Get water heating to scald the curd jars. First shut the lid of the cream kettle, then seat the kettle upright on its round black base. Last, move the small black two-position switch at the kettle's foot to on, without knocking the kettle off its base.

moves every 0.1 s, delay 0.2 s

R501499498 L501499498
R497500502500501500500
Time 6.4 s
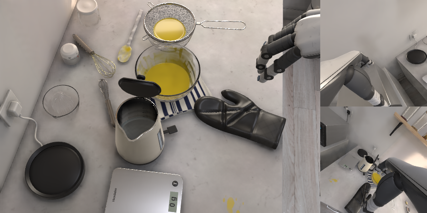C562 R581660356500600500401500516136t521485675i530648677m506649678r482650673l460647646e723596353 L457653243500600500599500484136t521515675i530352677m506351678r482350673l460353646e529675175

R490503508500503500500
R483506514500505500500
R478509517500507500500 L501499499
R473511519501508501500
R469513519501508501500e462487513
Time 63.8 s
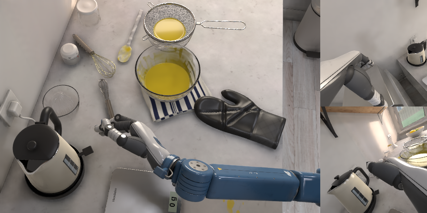C562 R464727341408540495490490599000t560598625i523591682m507573642r483576646l461585640e630742318 L457639243500600500599500484136t521515675i530352677m506351678r482350673l460353646e529660175

Rt492491498m500499495r500500489l505500490
Rt497496498i500494498l501501496
R499500501500500499500
R496501503501499496500
R493503506501499494500i500497499
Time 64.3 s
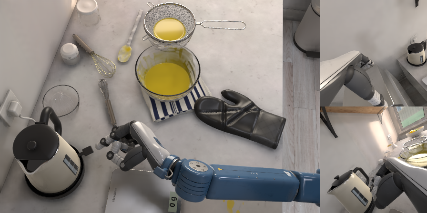C562 R464727341408540495491490599000t530563615i524570677m509562606r486557594l468555587e630742318 L457638243500600500599500484136t521515675i530352677m506351678r482350673l460353646e529660175

R491504508501499492500
R489506509500498490500
R488506510501498488500
R488509509501497486500i500501500
R488511508501497485500e473480515
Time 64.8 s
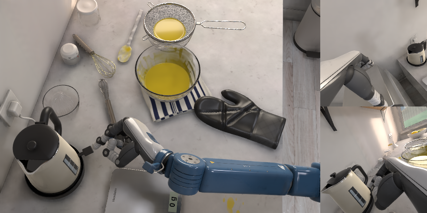C562 R460730345414551494487491599000t530562614i525566676m509562606r485557594l468555585e623736323 L457638243500600500599500484136t521515675i530352677m506351678r482350673l460353646e529660175

R488510508501498485500i500502501e471478513
R488511505501498484500
R489510503501497484500
R490510502501497484500
R492509502501497484500
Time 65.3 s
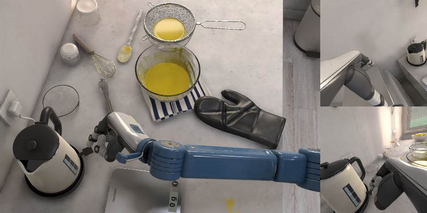C562 R453739349432573491480493598000t530562614i525568677m509562606r485557594l468555585e611727329 L457639243500600500599500484136t521515675i530352677m506351678r482350673l460353646e529660175

R493509501501498485500
R494508501501498486500
R496508499501498487500
R497506498501498488500
R498505498501498490500
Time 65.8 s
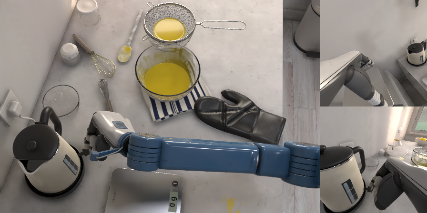C562 R450745350451586490476497597000t530562614i525568677m509562606r485557594l468555585e599719329 L457639243500600500599500484136t521515675i530352677m506351678r482350673l460353646e529660175

R499503498501499492500
R501503499501499494500
hold
R502499500500500499500
R501498499
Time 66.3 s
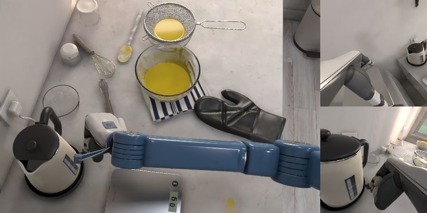C562 R450748350464593490473499596000t530562614i525568677m509562606r485557594l468555585e593715328 L457639243500600500599500484136t521515675i530352677m506351678r482350673l460353646e529660175

hold
hold
R501499498
R501500498
R501502498
R501503499
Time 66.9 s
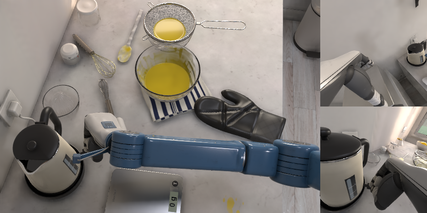C562 R450749350464593490473500596000t530562614i525568677m509562606r485557594l468555585e593716327 L457639243500600500599500484136t521515675i530352677m506351678r482350673l460353646e529660175

R501503499
R500503499e496497500
R500504499
R501504500i500499500
R501503499
